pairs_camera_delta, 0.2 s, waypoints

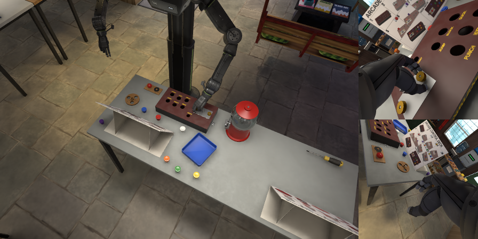R -490 -466 1572, 0 54 84, 21 83 -52, 50, tips 13 8 104, 20 71 106, 5 71 105, -8 34 56, -18 33 50. L 123 -71 1486, 0 54 84, 76 -54 35, 34, tips 13 -16 104, 20 -62 105, 5 -62 105, -8 -33 55, -18 -33 50. Base. Camera 2090, 0 -54 -84

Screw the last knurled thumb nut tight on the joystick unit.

R: position x=+0 y=+0 z=+0 rotation rx=+0.1 ry=+0.1 rz=+0.0 grip=+1 thumb thumb_x=+0 thumb_y=-1 thumb_z=+1 index index_x=+0 index_y=+0 index_z=+0 middle middle_x=+0 middle_y=+0 middle_z=+0 ring ring_x=+0 ring_y=+0 ring_z=+0 little little_x=+0 little_y=+0 little_z=+0 | L: position x=-3 y=-1 z=-1 rotation rx=-0.4 ry=-4.0 rz=-4.5 grip=+1 thumb thumb_x=+0 thumb_y=+0 thumb_z=+0 index index_x=+0 index_y=-1 index_z=+0 middle middle_x=+0 middle_y=+0 middle_z=+0 ring ring_x=+0 ring_y=+0 ring_z=+1 little little_x=+0 little_y=+0 little_z=-1 | base forward=+0 left=+0 turn_left=+0.0
